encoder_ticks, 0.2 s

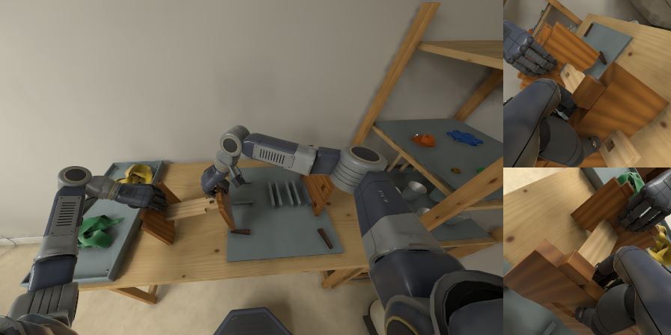R joints 8 85 -85 72 94 -69 -42, 490 75 1008, 17 -18 -97, -18 96 -21, 12, tips 11 30 124, 19 57 125, 4 57 125, -13 57 121, -28 56 109. L joints 59 50 -47 68 89 -106 -102, 476 305 963, 20 -26 -94, 17 96 -23, 12, tips 14 -33 124, 19 -61 127, 4 -59 125, -13 -55 122, -27 -54 110. Torso joints 628. Base. Camera 117 -5 1493, 72 -6 -70, -8 -100 0
2139,3011,1078,2871,3114,1260,1573,12,11,30,124,19,57,125,4,57,125,-13,57,121,-28,56,109,2714,2620,1515,2826,3064,838,892,12,14,-33,124,19,-61,127,4,-59,125,-13,-55,122,-27,-54,110,628,0,0,2048

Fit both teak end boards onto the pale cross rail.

2142,3012,1075,2885,3100,1273,1607,0,14,63,110,20,39,117,5,48,121,-12,54,120,-27,55,108,2714,2619,1513,2827,3061,837,889,0,14,-62,112,20,-35,115,4,-54,124,-13,-52,120,-27,-54,110,628,0,0,2048
